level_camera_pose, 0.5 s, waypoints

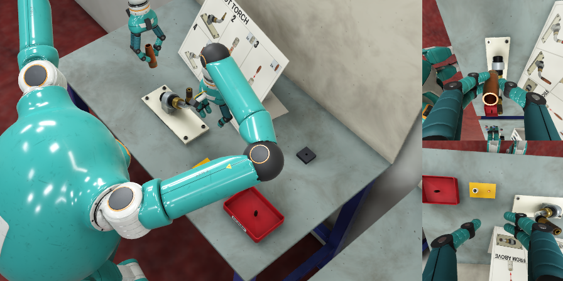R 31 1215 957, 0 100 -1, -72 0 70, 39, tips 0 -29 146, 12 27 147, -12 27 147. L -158 1206 1189, 14 97 -21, 82 0 57, 13, tips 0 16 145, 12 -12 146, -12 -16 146. Base. Camera 2233, 2 81 58, 100 -2 0
R508804489500600499428500570039t500500500i500500500m500500500 L461802547514597479582500557013t500500500i500500500m500500500 B500500500

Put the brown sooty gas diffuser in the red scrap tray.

R492800515500600500422500562039i500499500 L461801547515597479582500557000t500469482i500522490m500529485
